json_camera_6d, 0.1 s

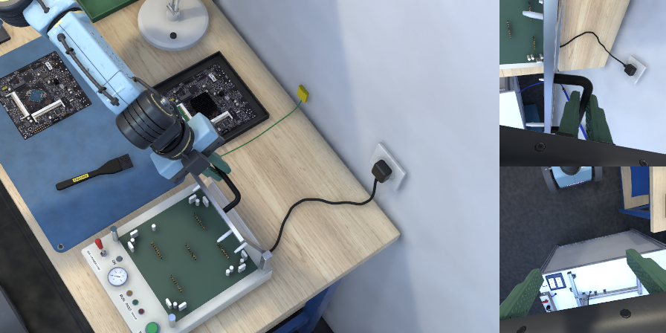R -589 280 957, -6 43 90, 82 -49 29, 110. L -52 7 1373, 52 38 77, 75 -63 -19, 10. Camera 1577, 6 -43 -90
{"right": {"position": [-0.589, 0.280, 0.957], "rotation": [-0.571, -0.755, 0.323, 0.818, -0.493, 0.295], "gripper": 0.110}, "left": {"position": [-0.052, 0.007, 1.373], "rotation": [-0.416, -0.675, 0.609, 0.748, -0.635, -0.193], "gripper": 0.010}}

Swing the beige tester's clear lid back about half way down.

{"right": {"position": [-0.588, 0.281, 0.956], "rotation": [-0.571, -0.755, 0.323, 0.819, -0.493, 0.295], "gripper": 0.110}, "left": {"position": [-0.087, 0.036, 1.373], "rotation": [-0.411, -0.675, 0.613, 0.740, -0.640, -0.208], "gripper": 0.000}}
